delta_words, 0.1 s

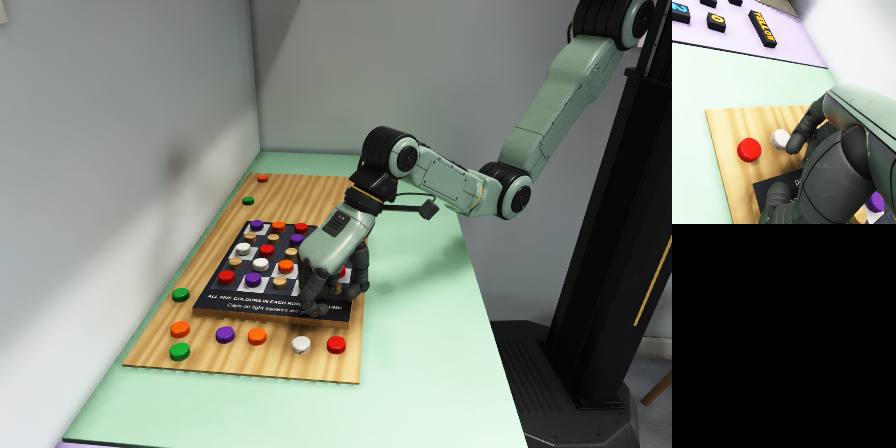R 4 474 583, 1 100 1, -79 1 -62, 22, tips 22 28 129, 23 85 130, 8 53 89, -13 49 80. Base. Camera 527, 0 48 88, 100 -1 0

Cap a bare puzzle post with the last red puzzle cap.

R left 1 down 12 near 32 tipnear 1 open 1t500500500i500500500m500500500r500500500 B500500500
